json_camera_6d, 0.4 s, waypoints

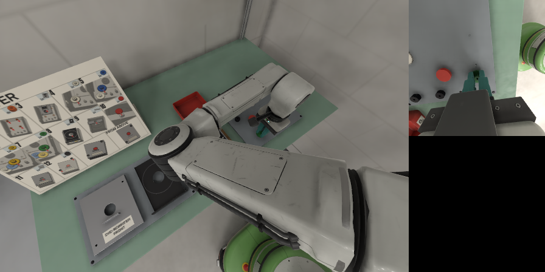R 231 -17 588, 0 44 90, 56 75 -36, 13. Base. Head -34 64. Camera 542, 0 -44 -90
{"arm": {"position": [0.231, -0.017, 0.588], "rotation": [0.831, -0.500, 0.243, 0.556, 0.748, -0.363], "gripper": 0.013}, "base": [0.000, 0.000, 0.000], "head": [-0.602, 1.119]}

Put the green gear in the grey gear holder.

{"arm": {"position": [0.232, -0.016, 0.591], "rotation": [0.829, -0.505, 0.241, 0.560, 0.745, -0.362], "gripper": 0.008}, "base": [0.000, 0.000, 0.000], "head": [-0.602, 1.119]}
